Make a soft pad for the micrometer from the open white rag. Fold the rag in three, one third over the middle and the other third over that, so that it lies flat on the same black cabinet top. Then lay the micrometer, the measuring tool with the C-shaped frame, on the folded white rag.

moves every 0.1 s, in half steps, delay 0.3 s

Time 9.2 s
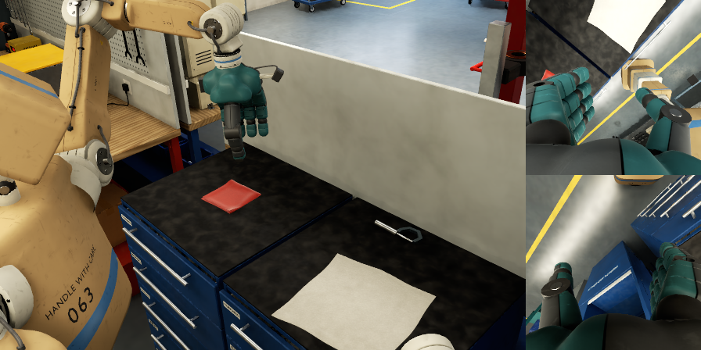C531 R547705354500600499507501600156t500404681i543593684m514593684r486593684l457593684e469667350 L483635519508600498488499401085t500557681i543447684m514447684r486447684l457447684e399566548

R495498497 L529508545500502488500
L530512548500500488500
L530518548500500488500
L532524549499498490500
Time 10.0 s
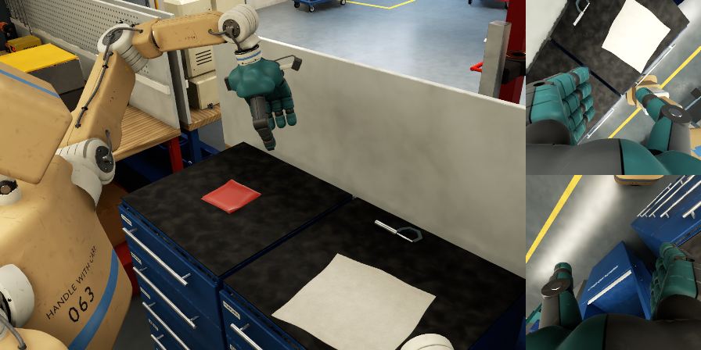C531 R547705354500600499507501600156t500404681i543593684m514593684r486593684l457593684e469667350 L501640539522597495487498401085t500557681i543447684m514447684r486447684l457447684e407593567

L535556535499494495500
L538560527498494496500
L538568518498494496500
L539572509498492499500
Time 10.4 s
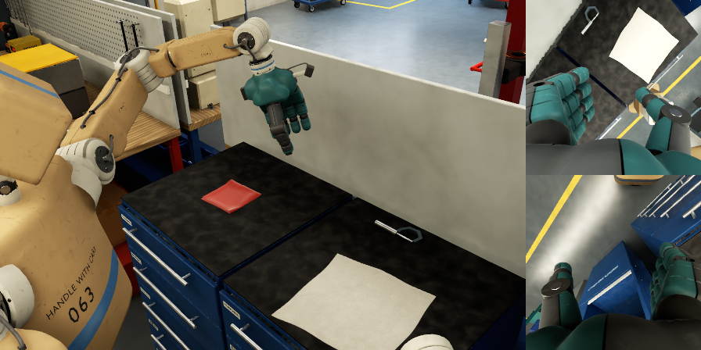C531 R547705354500600499507501600156t500404681i543593684m514593684r486593684l457593684e469667350 L511650548528596494490496401085t500557681i543447684m514447684r486447684l457447684e414608571

L538576499497492501500
L538578490498494503500
L536580482500494504500
L533582471499494506500
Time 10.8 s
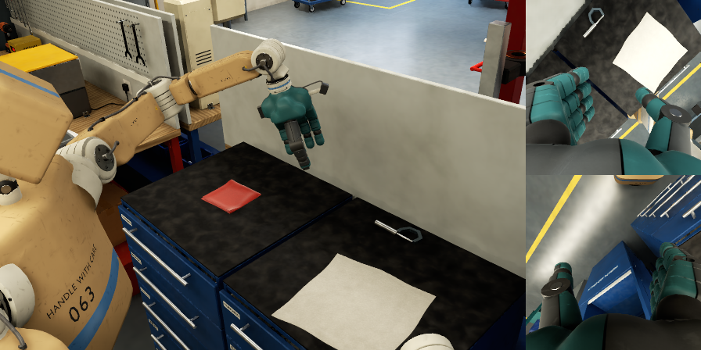C531 R547705354500600499507501600156t500404681i543593684m514593684r486593684l457593684e469667350 L519664552528596492494494400085t500557681i543447684m514447684r486447684l457447684e423630571

L530580462498494508500
L527578454499496509500
L524574447499498509500
L524572440499498509500
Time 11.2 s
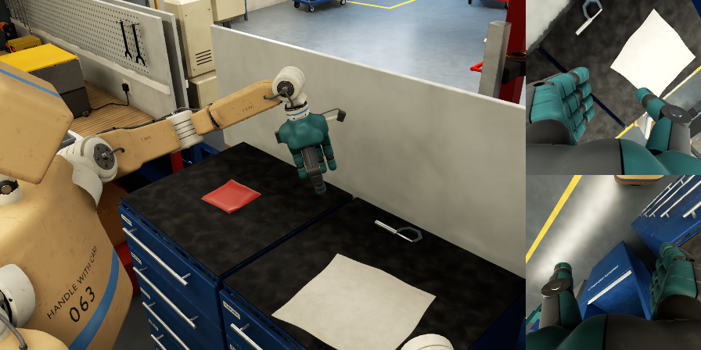C531 R547705354500600499507501600156t500404681i543593684m514593684r486593684l457593684e468667349 L529685548524597491499491400085t500557681i543447684m514447684r486447684l457447684e435650564

L521566438501498510500
L520558435501498510500
L518552434502498508500
L516544433504498509500
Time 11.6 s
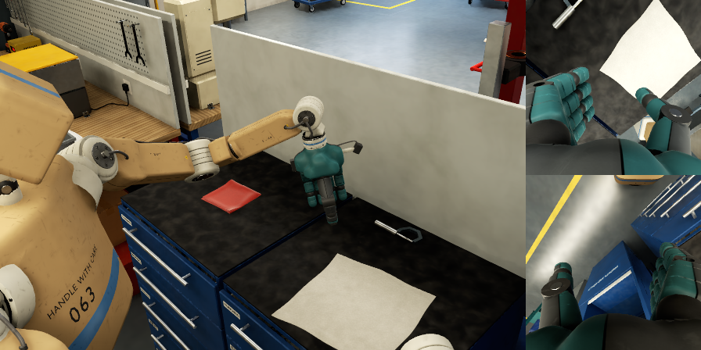C531 R547705354500600499507501600156t500404681i543593684m514593684r486593684l457593684e468668349 L535702537516598490501489401085t500557681i543447684m514447684r486447684l457447684e445666551

L515536435505498508500
L514530434505498508500
L512526440506498506500
L511520442506498506500
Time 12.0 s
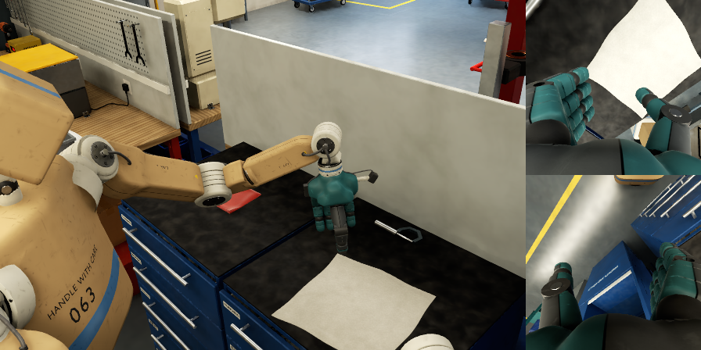C531 R547705354500600499507501600156t500404681i543593684m514593684r486593684l457593684e468668350 L539714523508599491503491400085t500557681i543447684m514447684r486447684l457447684e454676536

L510514448505500503500
L507510453505500503500
L504508458505500503500
L504504463505500503500
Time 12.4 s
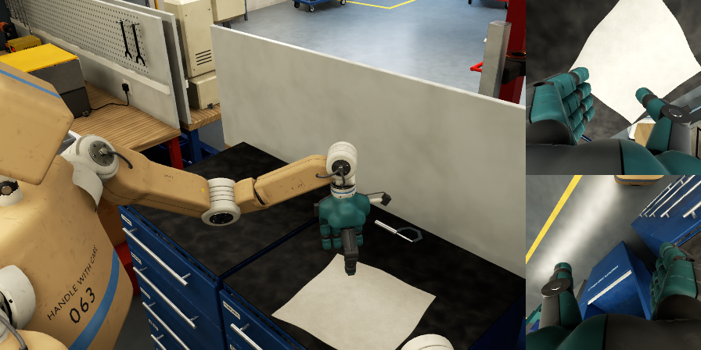C531 R547705354500600499507501600156t500404681i543593684m514593684r486593684l457593684e468668350 L542720510503600495505495400085t500557681i543447684m514447684r486447684l457447684e461681522

L501502470
L499500478502500501500
L498498487
L498496492
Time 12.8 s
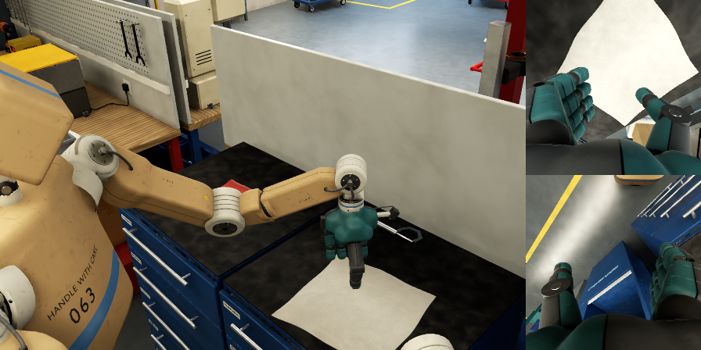C531 R547705354500600499507501600156t500404681i543593684m514593684r486593684l457593684e468668350 L544722503501600499505499400085t500557681i543447684m514447684r486447684l457447684e464682513

hold
hold
hold
hold
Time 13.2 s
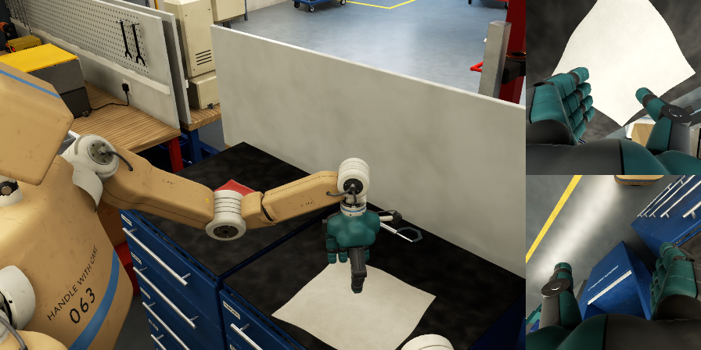C531 R547705354500600499507501600156t500404681i543593684m514593684r486593684l457593684e468668350 L544723500500600500505500400085t500557681i543447684m514447684r486447684l457447684e465682510

hold
hold
L497496501
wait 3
L498510496
L498526496
L495546497
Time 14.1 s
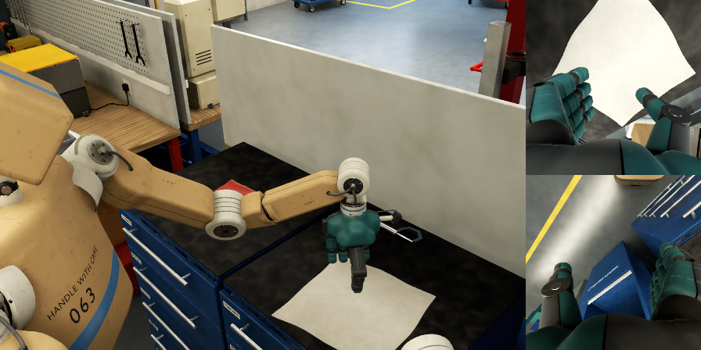C531 R547705354500600499507501600156t500404681i543593684m514593684r486593684l457593684e468668350 L544723500500600500505500400085t500557681i543447684m514447684r486447684l457447684e465682510

L497552498503498499500
L495546497
L497534498
L497516498
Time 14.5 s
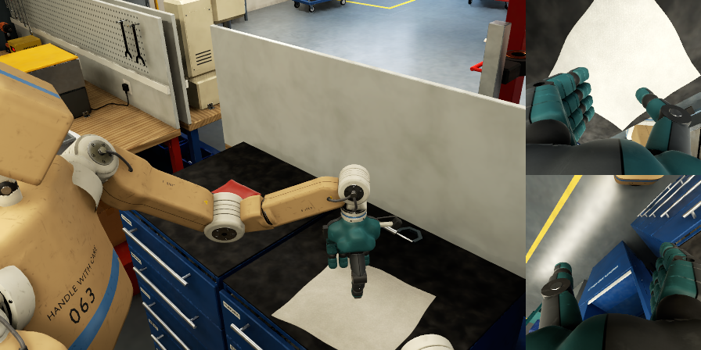C531 R547705354500600499507501600156t500404681i543593684m514593684r486593684l457593684e468668350 L544729500500600500505500400085t500557681i543447684m514447684r486447684l457447684e464684509

hold
hold
hold
hold
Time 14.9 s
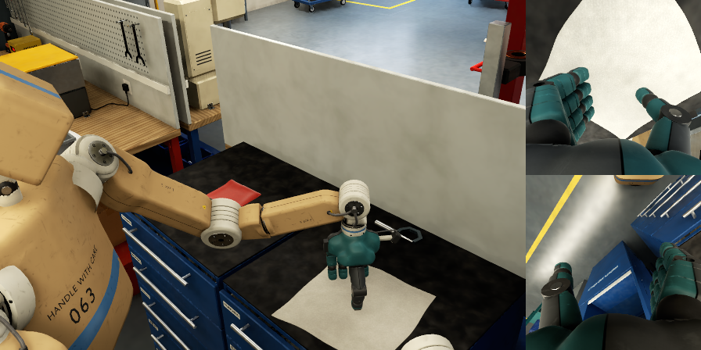C531 R547705354500600499507501600156t500404681i543593684m514593684r486593684l457593684e468668350 L544737500499600501506501400085t500557681i543447684m514447684r486447684l457447684e462687507

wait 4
L497498498
L497502498
L497506498
L497508498
L497508498
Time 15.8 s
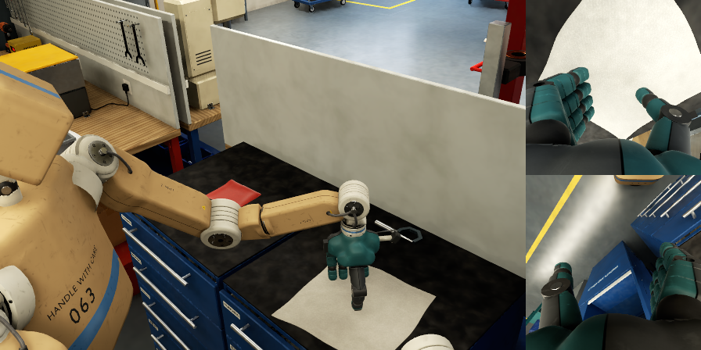C531 R547705354500600499507501600156t500404681i543593684m514593684r486593684l457593684e468668350 L544737500500600501506501400085t500557681i543447684m514447684r486447684l457447684e462687507

L496508500
L496508500
L497508498
L498506499
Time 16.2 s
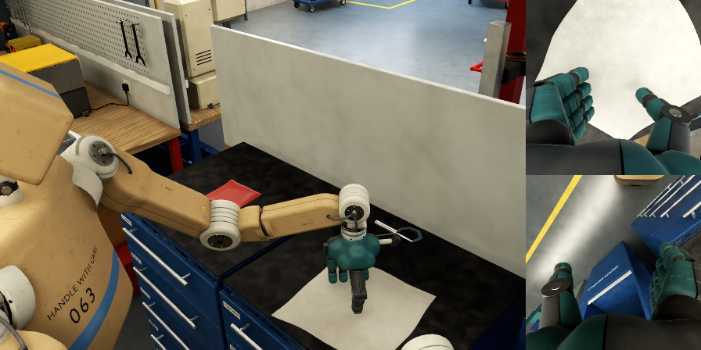C531 R547705354500600499507501600156t500404681i543593684m514593684r486593684l457593684e468668350 L544740499500600501506501400085t500557681i543447684m514447684r486447684l457447684e462687506

L497506501
L496506500
L495508497
L497508498
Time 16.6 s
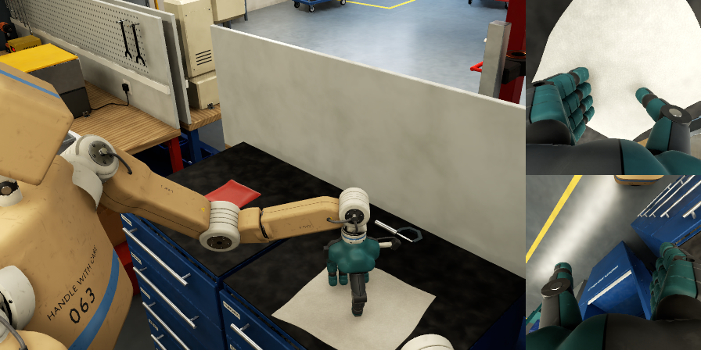C531 R547705354500600499507501600156t500404681i543593684m514593684r486593684l457593684e468668350 L545742499500600501506501400085t500557681i543447684m514447684r486447684l457447684e462688506

L496496500
hold
hold
L497496498
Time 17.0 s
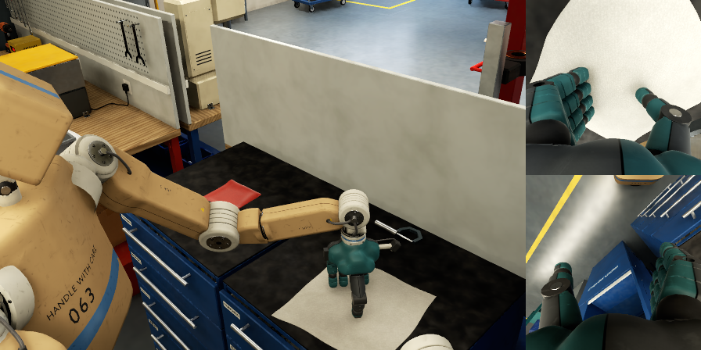C531 R547705354500600499507501600156t500404681i543593684m514593684r486593684l457593684e468668350 L544743499500600500506500400085t500557680i543447684m514447684r486447684l457447684e462688506

R494496499
hold
hold
L497498498
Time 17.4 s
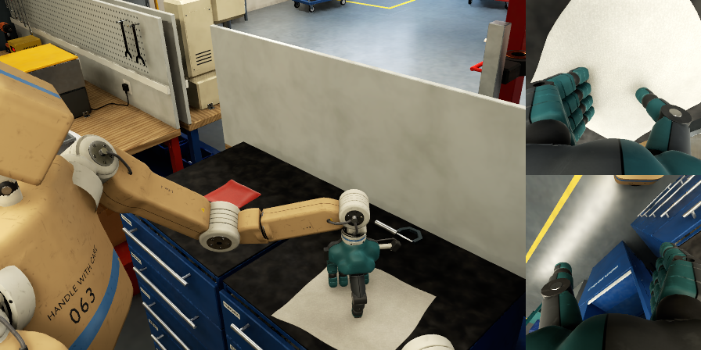C531 R547705354500600499507501600156t500404681i543593684m514593684r486593684l457593684e468668350 L545743499500600501506501400085t500557681i543447684m514447684r486447684l457447684e461688506

L497502501
L497504510
L495504520500500500500
L494504534500502500500l500499500
L494504545r500499500
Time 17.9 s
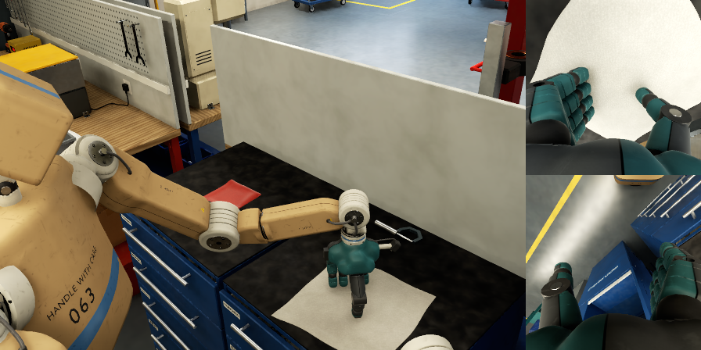C531 R547705354500600499507501600156t500404681i543593684m514593684r486593684l457593684e468668350 L545743500500600500505500400085t500557681i543447684m514447684r486447684l457447684e461688506

L492504553
L491504558500502500500
L491504558
L492502556
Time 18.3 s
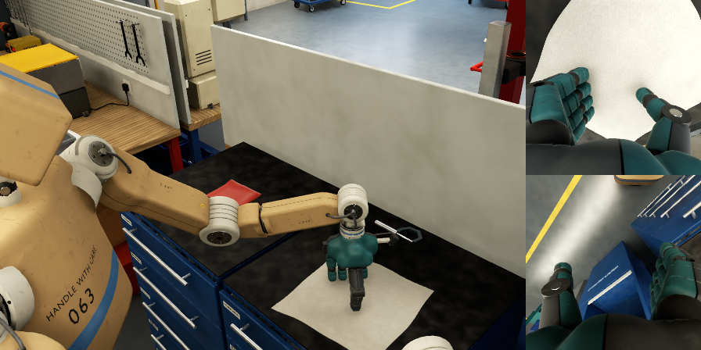C531 R547705353500600500507500600156t500404681i543593684m514593684r486593684l457593684e468668350 L545743507500600500505500400085t500558680i543447684m514447684r486447684l457447684e461687510

L491502555501502498500t500499500m500499500
L490502557
L491502558498502499500l500498500
L492502556r500498500
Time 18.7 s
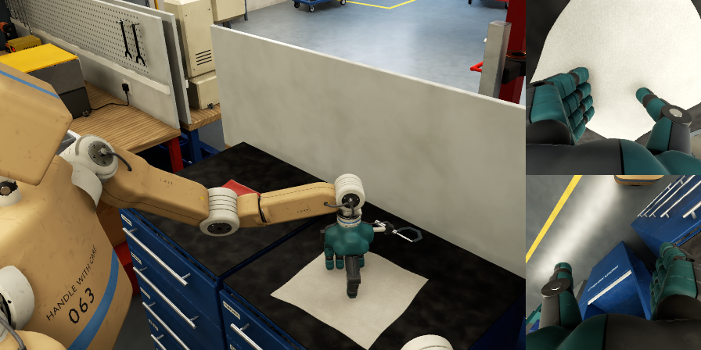C531 R547705354500600499507500600156t500404681i543593684m514593684r486593684l457593684e468668350 L544743517500600500504500400085t500558680i543447684m514447684r486447684l457447684e461684516

L492502553
L492502553501502498500
L493502551
L493502547
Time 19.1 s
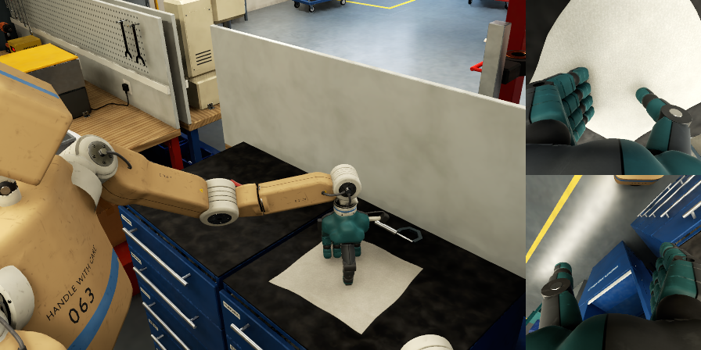C531 R547705354500600499507501600156t500404681i543593684m514593684r486593684l457593684e468668350 L543743530500600500502500400085t500557680i543446684m514446684r486446684l457446684e460681523

L492502537500500500500
L493502528
hold
L494502503
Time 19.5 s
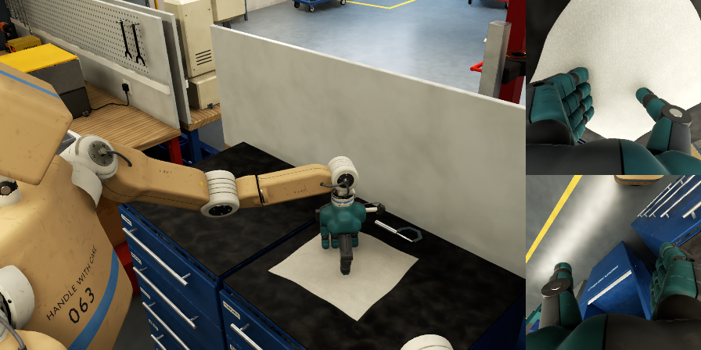C531 R547705354500600499507501600156t500404681i543593684m514593684r486593684l457593684e468668350 L543743540500600500501500400086t500557680i543446684m514446684r486446684l457446684e460678527

hold
hold
L494486499t500495500i500505500m500505500r500505500l500505500
L493470496t500492500i500508500m500508500r500508500l500508500
L496450484t500488500i500512500m500512500r500512500l500512500
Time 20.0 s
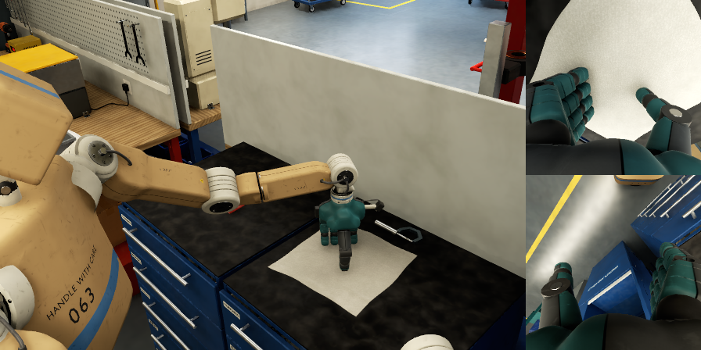C531 R547705354500600499507501600156t500404681i543593684m514593684r486593684l457593684e468668350 L543743544500600500501500400086t500557680i543446684m514446684r486446684l457446684e460676529

L496442463t500488500i500512500m500512500r500512500l500512500
L499456432t500488500i500510500m500510500r500510500l500510500
L500480405t500491498i500504499m500504499r500504499l500504499
L501494392t500498500i500502500m500502500r500502500l500502500
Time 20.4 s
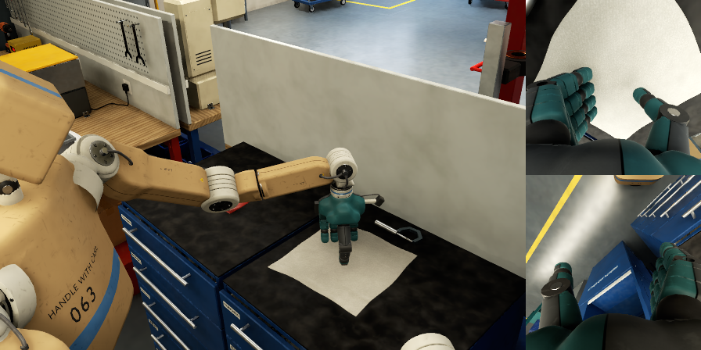C531 R547705354500600499507501600156t500404681i543593684m514593684r486593684l457593684e468668350 L543737542500600500501500400070t500550681i543455684m514455684r486455684l457455684e459676530

L504496391498498499500t500498500i500501500m500501500r500501500l500501500
L503494393t500491498i500505499m500505499r500505499l500505499
L500494398t500498500i500502500m500502500r500502500l500502500
L500494405t500495500i500502500m500502500r500502500l500502500
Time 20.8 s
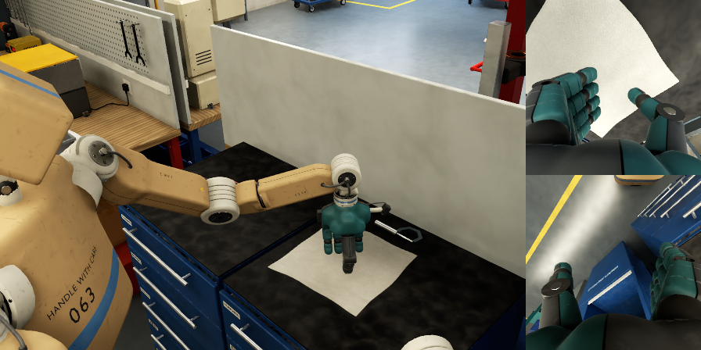C531 R547705353500600499507501600156t500404681i543593684m514593684r486593684l457593684e468668349 L543733522500600500501500400055t500542680i543461683m514461683r486461683l457461683e460681523

L501498417500498500500t500502501i500499501m500499501r500499501l500499501
L501508443
L498518471502500501500
L496514491
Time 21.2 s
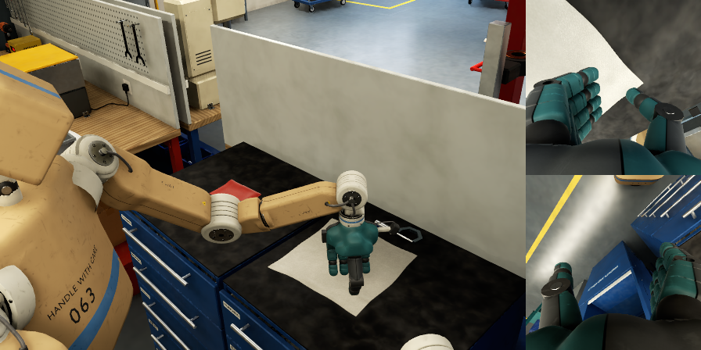C531 R547705354500600499507501600156t500404681i543593684m514593684r486593684l457593684e468668350 L545733501501600500502500400048t500538680i543464683m514464683r486464683l457464683e462685511

hold
L496498500
hold
hold
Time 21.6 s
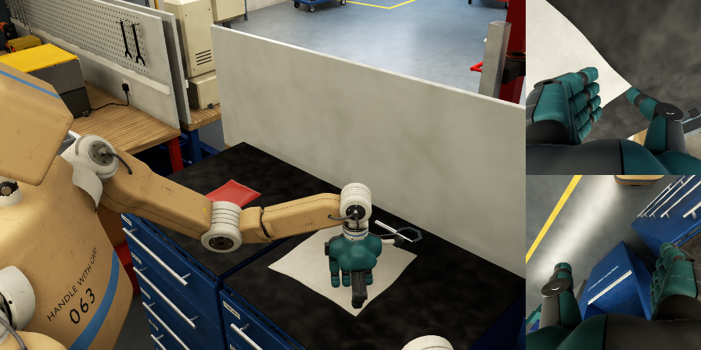C531 R547705354500600499507501600156t500404681i543593684m514593684r486593684l457593684e468668350 L545736495500600501503501400051t500539680i543463684m514463684r486463684l457463684e463687504

hold
L496498500
L497502501
L496506502500498500500
L495508501
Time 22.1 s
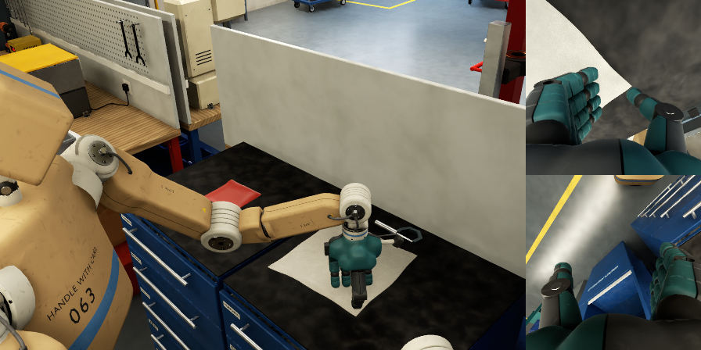C531 R547705354500600499507501600156t500404681i543593684m514593684r486593684l457593684e468668350 L545736495500600501503501400051t500539680i543463684m514463684r486463684l457463684e463687504

L495508501
L496506500
L496506500
L495506501
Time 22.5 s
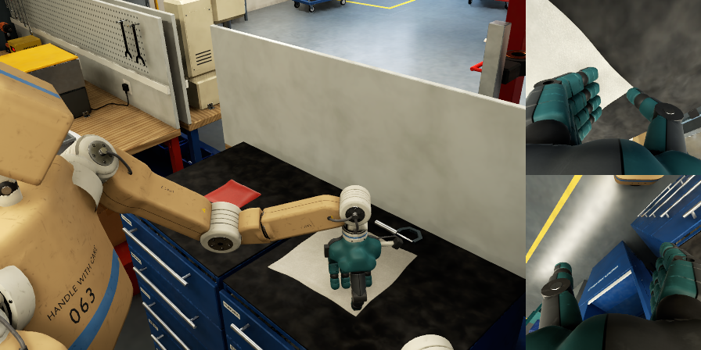C531 R547705354500600499507501600156t500404681i543593684m514593684r486593684l457593684e468668350 L545739496500600501503501400051t500539680i543463684m514463684r486463684l457463684e463687504

L495508501
L497508501
L496508500
L496506500
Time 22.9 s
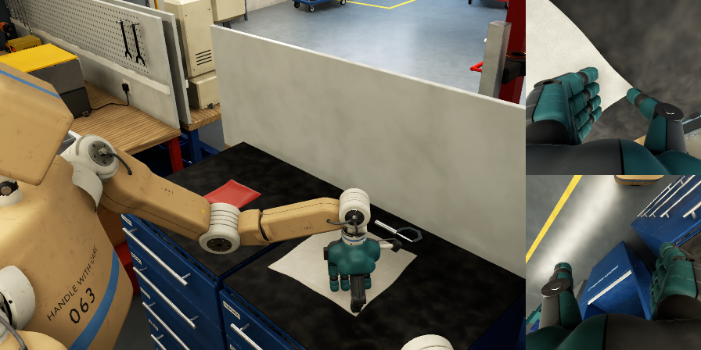C531 R547705354500600499507501600156t500404681i543593684m514593684r486593684l457593684e468668350 L544741496500600501503501400051t500540680i543463684m514463684r486463684l457463684e462688504

L497506498
L497508498
L496496500
hold
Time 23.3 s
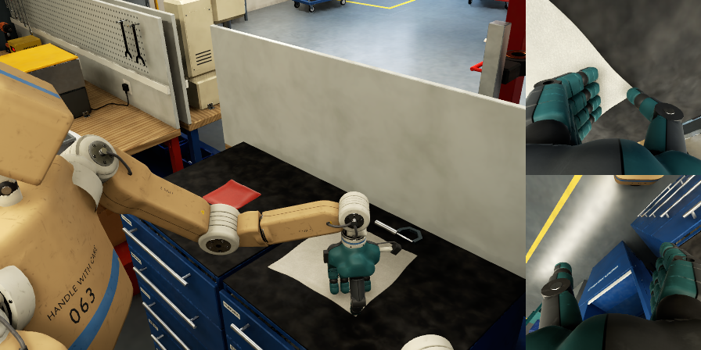C531 R547705354500600499507501600156t500404681i543593684m514593684r486593684l457593684e468668350 L544743497500600501503501400051t500539680i543463684m514463684r486463684l457463684e461689504

hold
hold
hold
hold
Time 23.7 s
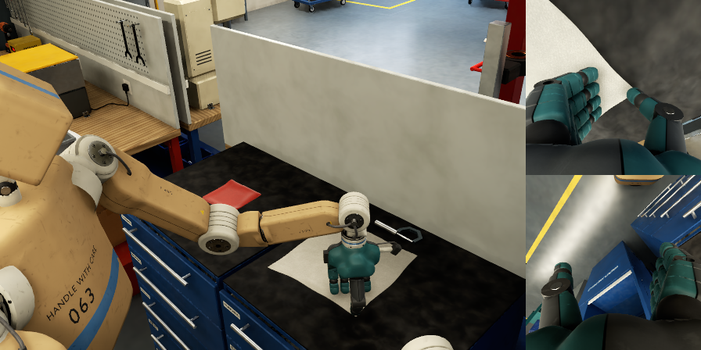C531 R547705354500600499507501600156t500404681i543593684m514593684r486593684l457593684e468668350 L544743496500600501503501400051t500539680i543463684m514463684r486463684l457463684e461689504

L496496500500500500500
L498498499
L498502499
L496504500
L496504500t500499501i500502500m500502500r500502500l500503500
L496504502t500496499i500503499m500503499r500503499l500503499
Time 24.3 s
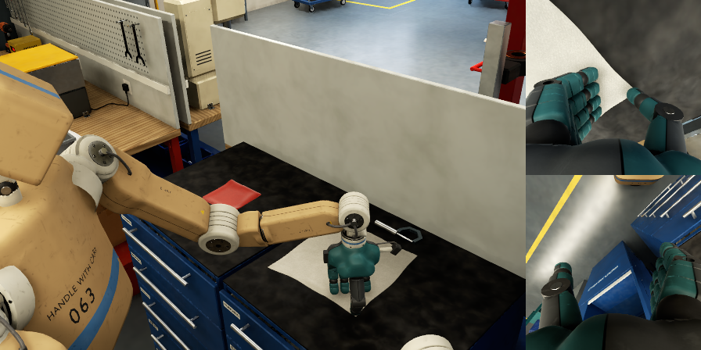C531 R547705354500600499507501600156t500404681i543593684m514593684r486593684l457593684e468668350 L544743497500600501503501400051t500540680i543463684m514463684r486463684l457463684e461689504

L495504504t500488498i500506499m500506499r500506499l500506499
L496504507t500480494i500509498m500509498r500509498l500509498
L496504507t500477493i500510498m500510498r500510498l500510498
L494502506t500480494i500510498m500510498r500510498l500510498
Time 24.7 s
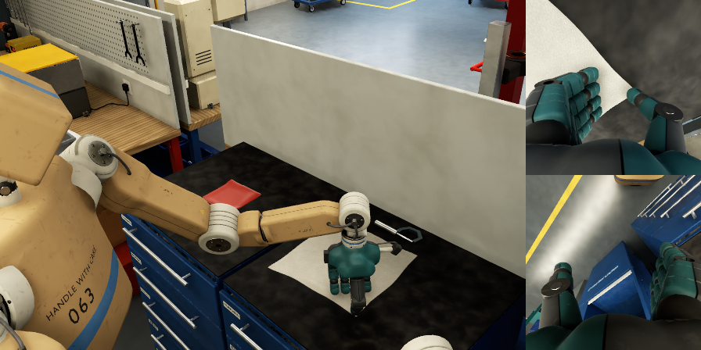C531 R547705354500600499507501600156t500404681i543593684m514593684r486593684l457593684e468668350 L544743497500600501503501400050t500539680i543464684m514464684r486464684l457464684e462688504

L495502504t500485496i500509499m500509499r500509499l500509499
L495502504t500490497i500507499m500507499r500507499l500507499
L495500504t500493499i500506500m500506500r500506500l500506500
L495502504t500495500i500505500m500505500r500505500l500505500
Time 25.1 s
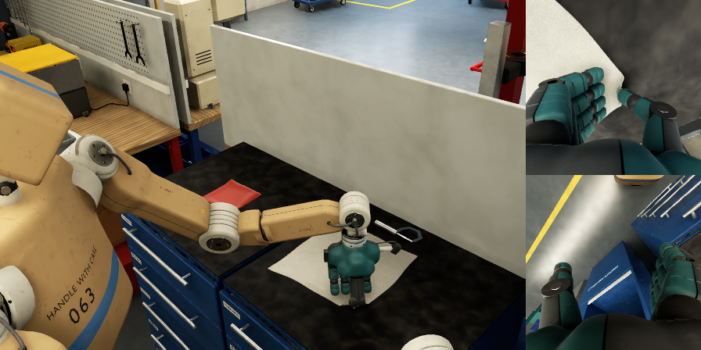C531 R547705354500600499507501600156t500404681i543593684m514593684r486593684l457593684e468668350 L544744498500600501503501400019t500519675i543475681m514475681r486475681l457475681e462688505

L495502504t500495500i500505500m500505500r500505500l500505500
L495504504t500495500i500505500m500505500r500505500l500505500
L497504505t500495499i500505500m500505500r500505500l500505500
L495502504t500495499i500504500m500504500r500504500l500504500
